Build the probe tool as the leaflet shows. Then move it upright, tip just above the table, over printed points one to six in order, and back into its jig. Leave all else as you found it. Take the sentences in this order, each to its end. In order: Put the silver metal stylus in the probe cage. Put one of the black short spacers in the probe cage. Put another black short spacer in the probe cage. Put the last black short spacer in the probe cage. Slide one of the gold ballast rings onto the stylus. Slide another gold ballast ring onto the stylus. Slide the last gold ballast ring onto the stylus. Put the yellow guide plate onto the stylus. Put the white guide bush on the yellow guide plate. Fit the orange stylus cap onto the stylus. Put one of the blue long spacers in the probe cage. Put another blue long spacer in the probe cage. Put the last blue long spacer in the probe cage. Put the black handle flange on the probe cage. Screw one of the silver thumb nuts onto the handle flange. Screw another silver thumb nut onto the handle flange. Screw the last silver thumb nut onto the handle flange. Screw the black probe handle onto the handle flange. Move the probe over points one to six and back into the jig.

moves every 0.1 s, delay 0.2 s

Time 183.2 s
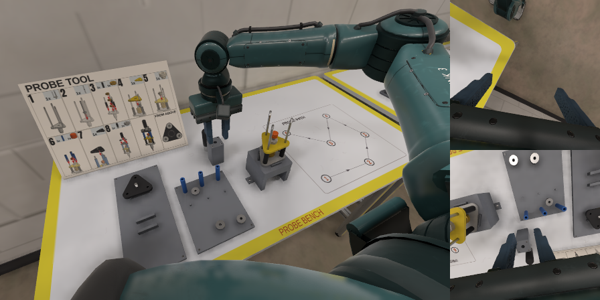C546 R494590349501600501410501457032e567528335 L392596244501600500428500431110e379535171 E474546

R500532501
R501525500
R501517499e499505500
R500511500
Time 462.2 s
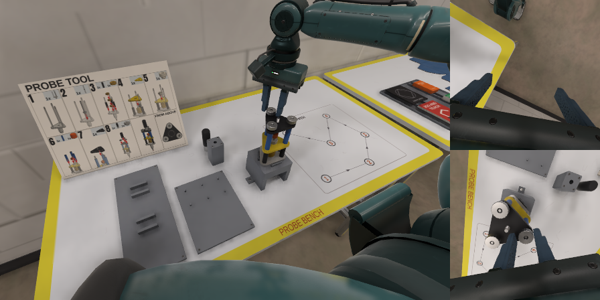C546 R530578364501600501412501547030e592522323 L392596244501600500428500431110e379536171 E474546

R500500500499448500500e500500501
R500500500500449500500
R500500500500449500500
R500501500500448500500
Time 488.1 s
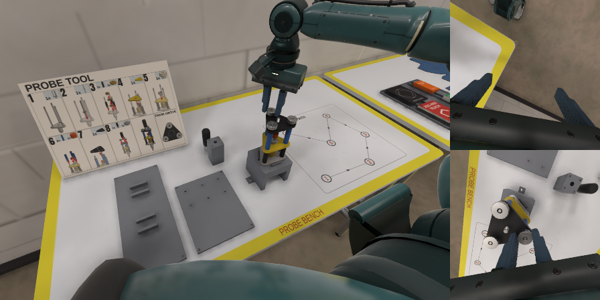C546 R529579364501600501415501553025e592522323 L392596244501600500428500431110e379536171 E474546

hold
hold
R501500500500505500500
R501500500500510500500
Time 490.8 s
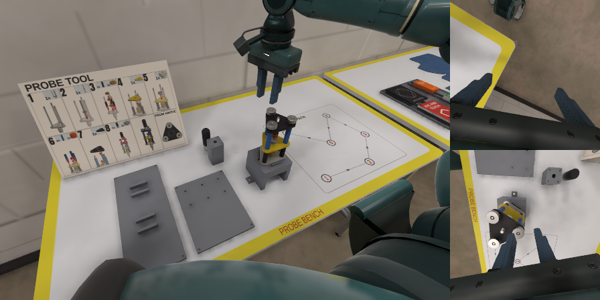C546 R524570367501600500433501574032e587518326 L392596244501600500428500431110e379536171 E474546

R478500510501499501518e479494508
R478501510
R478500510500498500500
R478500510500492500500
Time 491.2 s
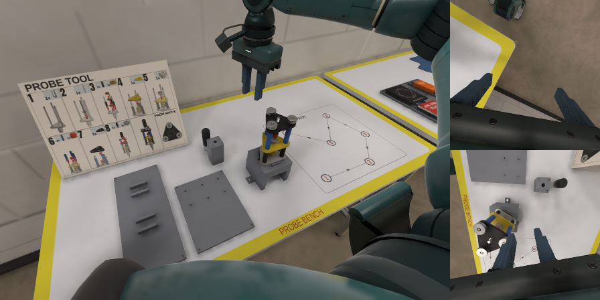C546 R515570371501600500433501574035e578516330 L392596244501600500428500431110e379536171 E474546

R478500510500487500500
R479500510500484500500
R480500510500484500500
R480500511501484500500
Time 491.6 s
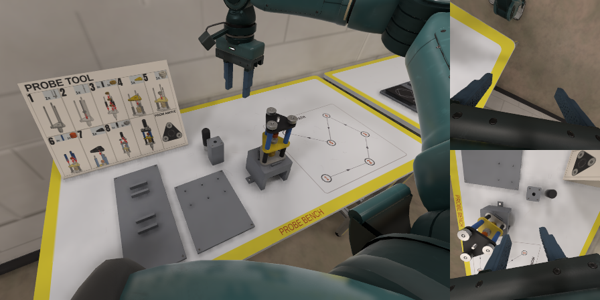C546 R505570375501600500425501567050e567516333 L392596244501600500428500431110e379536171 E474546

R479500510501484500500
R479501509500485500500
R479503509500485500500
R480507509500484500500
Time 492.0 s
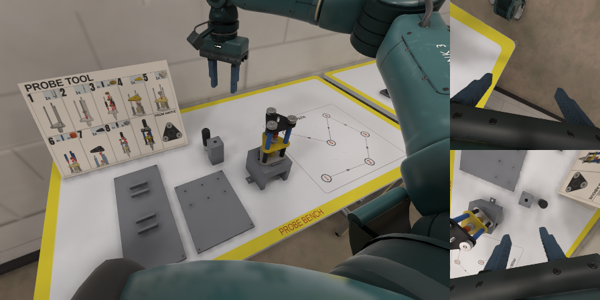C546 R496570379501600500411501547050e557517335 L392596244501600500428500431110e379536171 E474546

R481510509500484500500
R483514508501485500500
R485516507501485501500e482507500
R488519505500484500500
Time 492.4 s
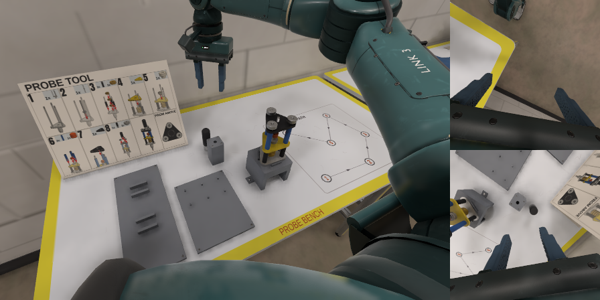C546 R488572383501600500403501525050e545519336 L392596244501600500428500431110e379536171 E474546

R491521504500484500500
R494523502500484500500
R497523502500485500500
R499524501500485500500
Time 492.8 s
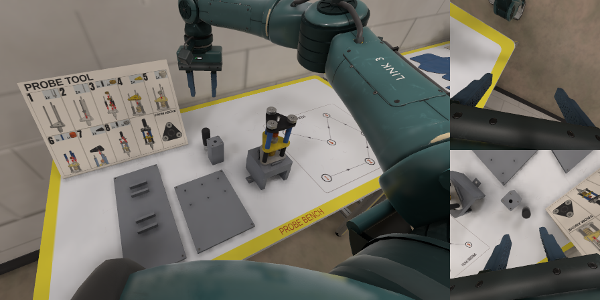C546 R483580385501600500400501501050e538523336 L392595244501600500428500431110e379536171 E474546

R500524500501484501500
R501523500501484500500
R501522500500485500500
R500523500500486500500e498509500
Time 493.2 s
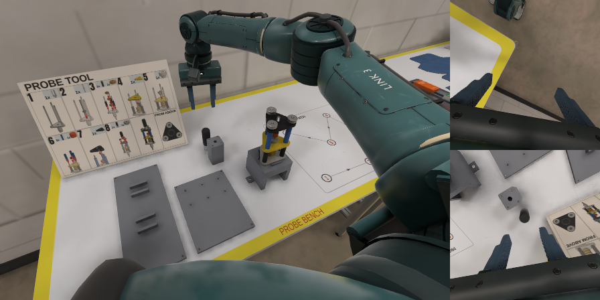C546 R482589386501600500402501481050e537529336 L392595244501600500428500431110e379536171 E474546

R500524500500488500500 Le500497500
R501522500500493500500
R501520501
R500518501
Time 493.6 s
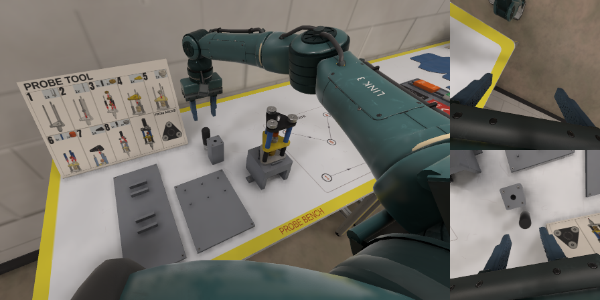C546 R482600386501600501409501458050e537533336 L392595244501600500428500431110e379536171 E474546

R499513501
R499509500
R500506500
R500503500
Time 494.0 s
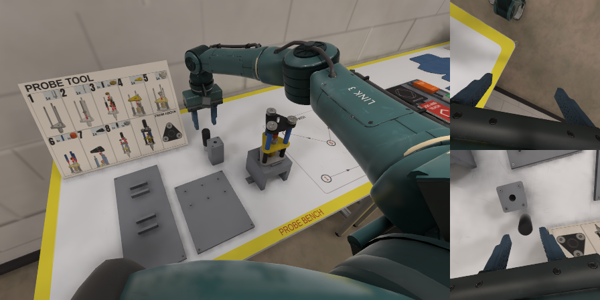C546 R482609386501600501410501456050e535538336 L392596244501600500428500431110e379536171 E474546

hold
hold
R500501499
R500504499
R500507499
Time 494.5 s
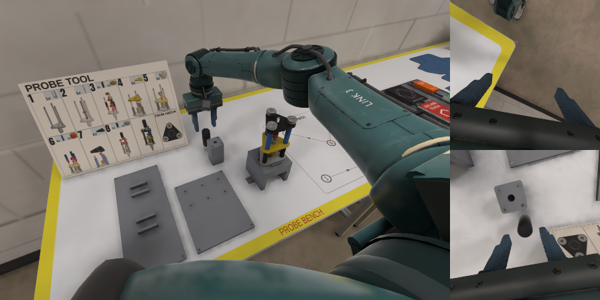C546 R482610386500600501410501456050e535539336 L392596244501600500428500431110e379536171 E474546

R500510498
R500514498
R501517499
R501519500
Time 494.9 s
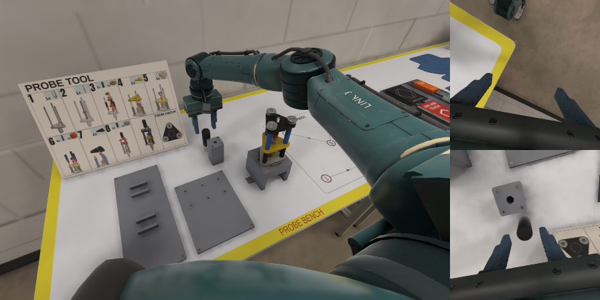C546 R482613385500600501410501456050e535540336 L392596244501600500428500431110e379536171 E474546

R500518500
R500516500
R499512500
R500508500
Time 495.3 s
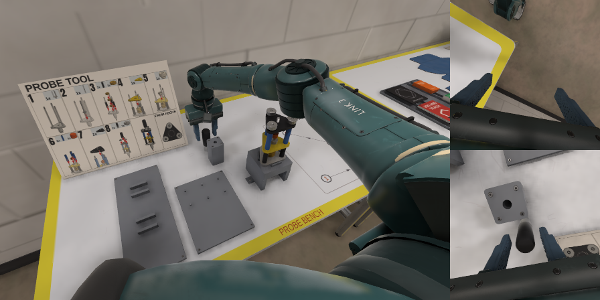C546 R483621385501600501410501456050e534545335 L392596244501600500428500431110e379536171 E474546

R500504500
R500502500
hold
hold
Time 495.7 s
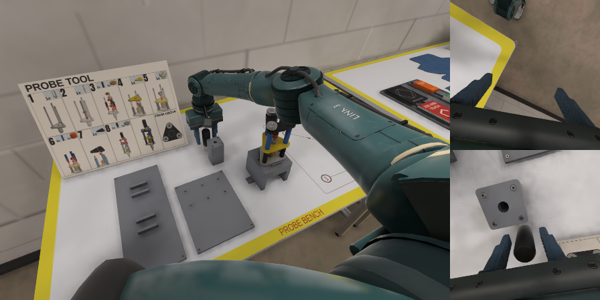C546 R482624385500600501410501456050e532547334 L392596244501600500428500431110e379536171 E474546

hold
R500500501
R500500502500500500460
R500500501500500500460
R500500500500500500460
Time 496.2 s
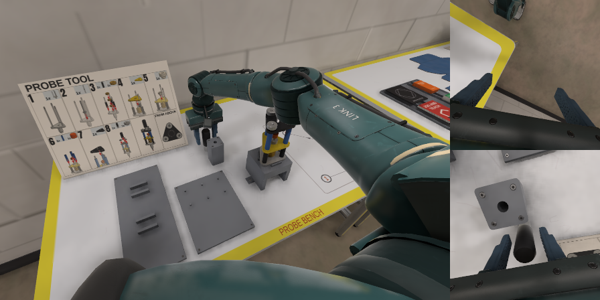C546 R482625385500600501410501456050e532547334 L392596244501600500428500431110e379536171 E474546

R500500500500500500460
hold
hold
hold
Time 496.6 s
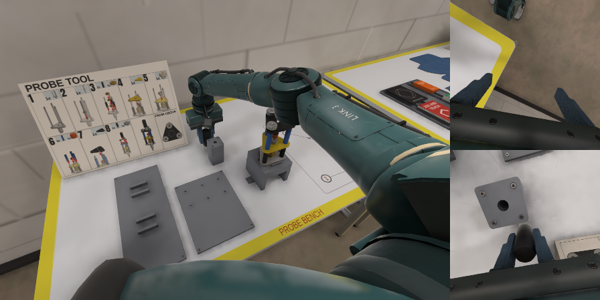C546 R482625386500600501410501456028e532547334 L392596244501600500428500431110e379536171 E474546

hold
R500496500
R500492500
R500484500
R500477500
R500468500
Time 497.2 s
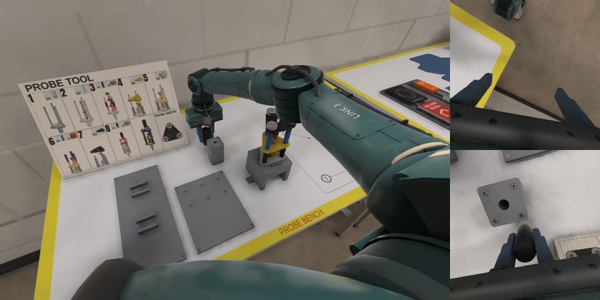C546 R482623385500600501410501456028e532547334 L392596244501600500428500431110e379536171 E474546

R501462500e508477503
R501456500 Le500500500
R500454500e506475502
R500454500 Le500504499
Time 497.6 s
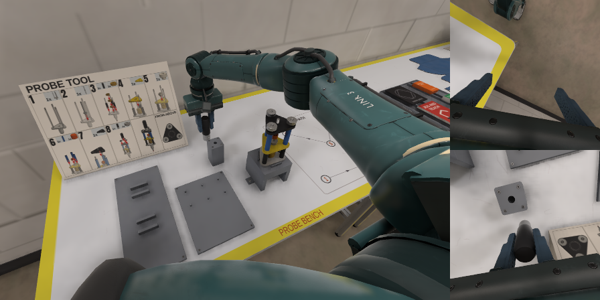C546 R483609386500600501410501456028e536541336 L392597244501600500428500431110e379536171 E474546

R499452500e501475499
R500456499
R501454500
R503457499
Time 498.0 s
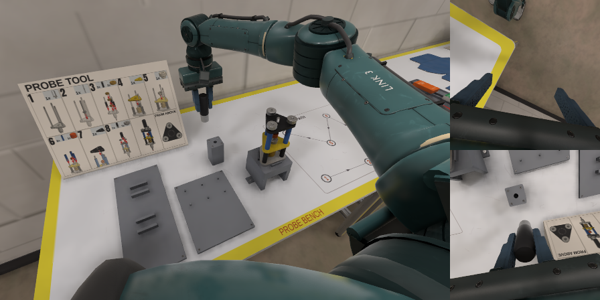C546 R482588386500600501410501456028e538529336 L392596244501600500428500431110e379536171 E474546

R507458498
R514462493e517478498
R522466487
R531475483
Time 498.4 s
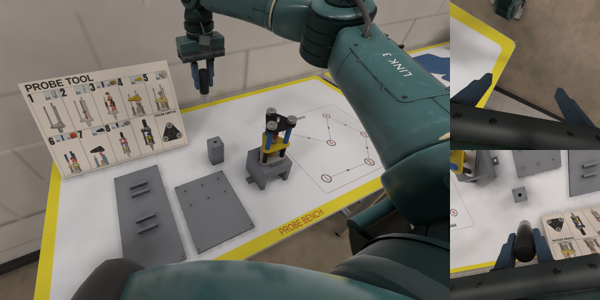C546 R485570385500600501410501456028e539521335 L392596244501600500428500431110e379536171 E474546

R536483481
R538491479
R539496477
R540500477e547500488
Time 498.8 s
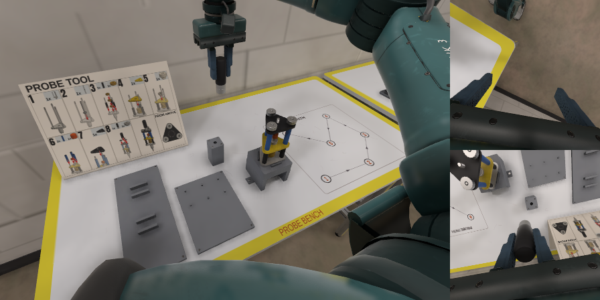C546 R496561379500600501410501456028e556514334 L392597244501600500428500431110e379536171 E474546

R542501477
R541500477
R540499477
R538499478
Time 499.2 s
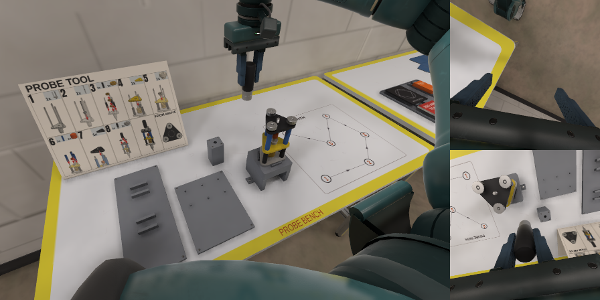C546 R516560368500600501410501456028e576515330 L392597244501600500428500431110e379536171 E474546

R535501479
R526507484
R516513490
R507514496
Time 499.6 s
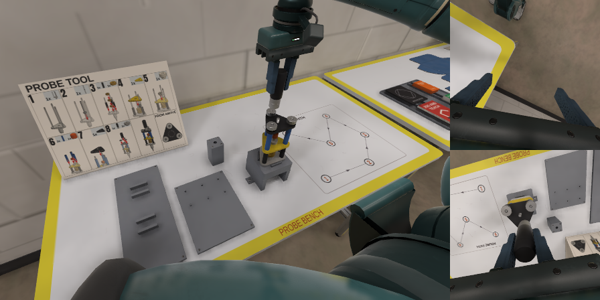C546 R531560359500600501410501456028e593518322 L392596244501600500428500431110e379536171 E474546

R502510499
R500505500
hold
hold
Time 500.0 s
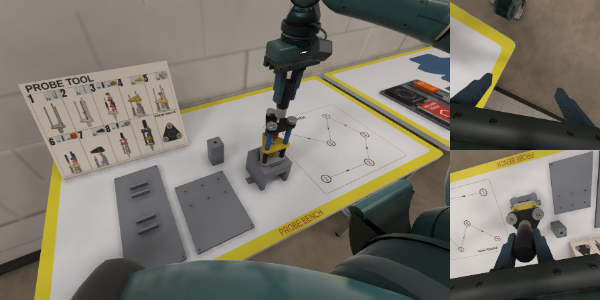C546 R534565357500600501410501456028e597521319 L392596244501600500428500431110e379536171 E474546

hold
R499500500
R498501500
R498503500
R499504500
R499503499
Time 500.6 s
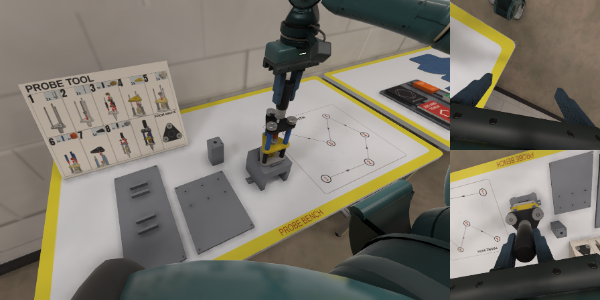C546 R534565357500600501410501456028e597522320 L392597244501600500428500431110e379536171 E474546

hold
R500501500
hold
R500501500
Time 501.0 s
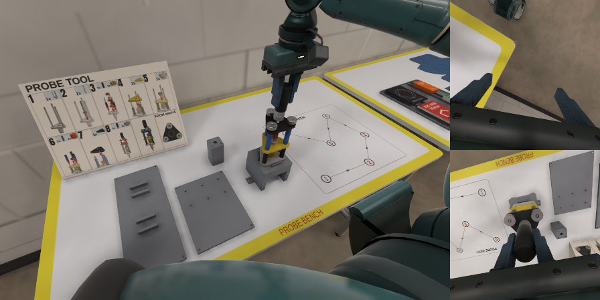C546 R533567357501600501410501456028e597522320 L392597244501600500428500431110e379536171 E474546

R499501500
R499501500
R500501501
R500502500
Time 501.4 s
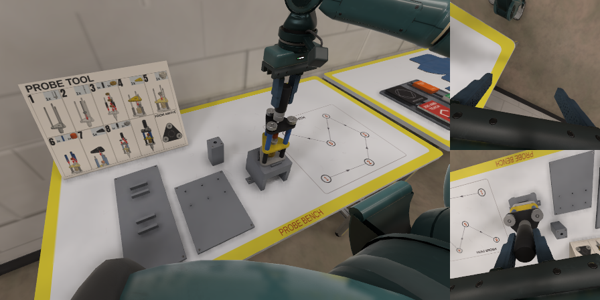C546 R533567357500600501410501456028e597522320 L392597244501600500428500431110e379536171 E474546

Re500497499
R500501500
R500500500
R500501500
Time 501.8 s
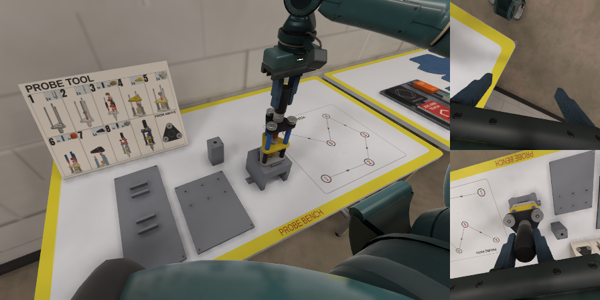C546 R533568357501600501410501456028e597522320 L392596244501600500428500431110e379536171 E474546

R500501500
R500501500
hold
hold
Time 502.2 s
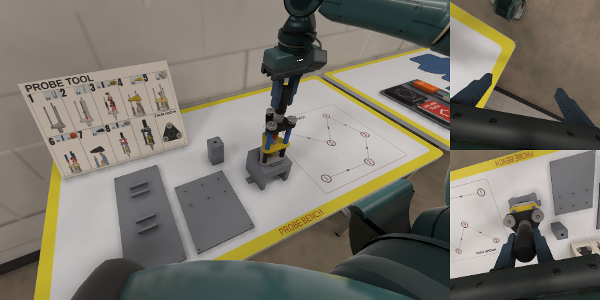C546 R533568357500600501410501456028e597521319 L392596244501600500428500431110e379536171 E474546

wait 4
R499500500500502500500
R499500500500505500500
R500500500500510500500
R500500500500514501500
R500500500500516501500
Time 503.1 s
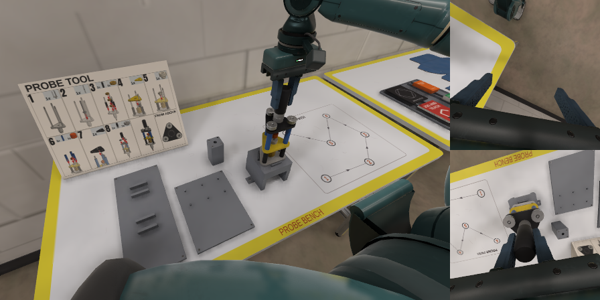C546 R533568357501600501409501459028e597521320 L392596244501600500428500431110e379536171 E474546

R499499500500518500500
R499499500500519500500
R500500499500519500500
R500500499500519501500
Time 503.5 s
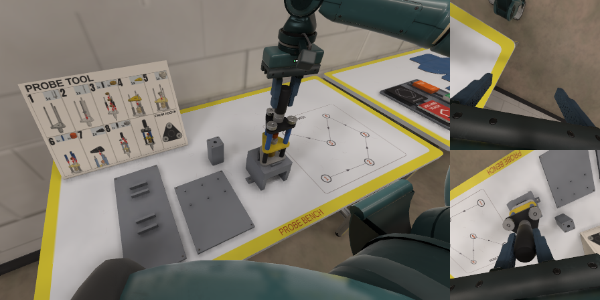C546 R533568357501600501402501482028e597522320 L392596244501600500428500431110e379536171 E474546

R500499499500519501500
R499500500499518500500
R499500500499518500500
R499499499500519500500e500496499
